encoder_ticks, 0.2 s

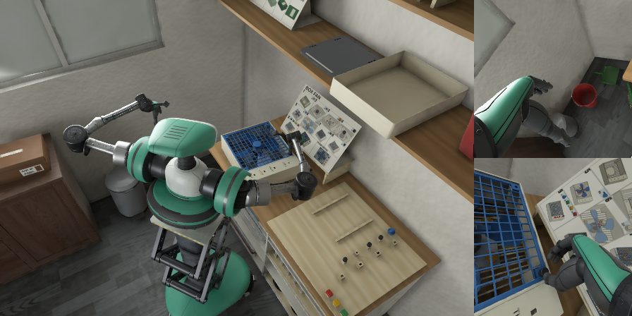R joints 76 54 -79 85 60 -52 34, 621 -274 922, 0 1 -100, 100 7 0, 26, tips 15 26 124, 24 67 125, 6 67 125, -10 41 65, -22 39 59. L joints 65 114 -48 136 78 -70 57, 365 405 1096, 0 0 -100, -91 -42 0, 96, tips 15 12 123, 21 -106 124, 4 -106 125, -13 -107 122, -28 -104 102. Torso joints 287. Base. Camera -663 -551 2271, 60 29 -74, 43 -90 -1
2914,2658,1149,3011,2733,1454,2433,26,15,26,124,24,67,125,6,67,125,-10,41,65,-22,39,59,2789,3340,1500,3597,2930,1256,2701,96,15,12,123,21,-106,124,4,-106,125,-13,-107,122,-28,-104,102,287,0,0,2048

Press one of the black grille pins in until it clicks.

2912,2635,1152,2970,2740,1465,2413,26,15,26,124,24,67,125,6,67,125,-10,40,66,-21,39,59,2789,3341,1500,3598,2931,1256,2701,96,15,12,123,21,-106,124,4,-106,125,-13,-107,122,-28,-104,102,287,0,0,2048
